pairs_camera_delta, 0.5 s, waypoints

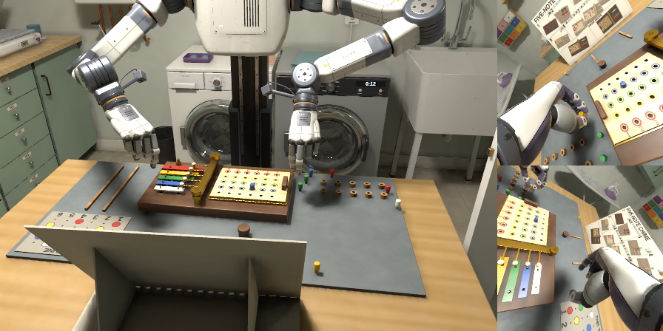R -251 -15 1012, 2 88 48, 78 29 -56, 30, tips 15 16 124, 15 77 125, 6 44 74, -10 40 66, -22 39 59. L 124 -4 1094, 2 88 48, 14 -47 87, 4, tips 15 -34 124, 23 -51 125, 6 -56 125, -10 -42 57, -22 -42 51. Base. Camera 1490, -2 -88 -48

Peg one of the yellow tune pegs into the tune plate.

R: position x=+1 y=+0 z=+0 grip=-1 thumb thumb_x=+1 thumb_y=-1 thumb_z=+0 index index_x=+0 index_y=+0 index_z=+0 middle middle_x=+0 middle_y=+0 middle_z=-1 ring ring_x=+0 ring_y=+0 ring_z=+0 little little_x=+0 little_y=+0 little_z=+0 | L: position x=-69 y=+1 z=+35 rotation rx=+0.0 ry=+0.1 rz=+0.0 grip=-4 thumb thumb_x=+0 thumb_y=-6 thumb_z=-1 index index_x=-1 index_y=+3 index_z=-1 middle middle_x=+0 middle_y=+4 middle_z=-2 ring ring_x=+0 ring_y=+1 ring_z=+1 little little_x=+0 little_y=+0 little_z=+0 | base forward=+0 left=+0 turn_left=+0.0
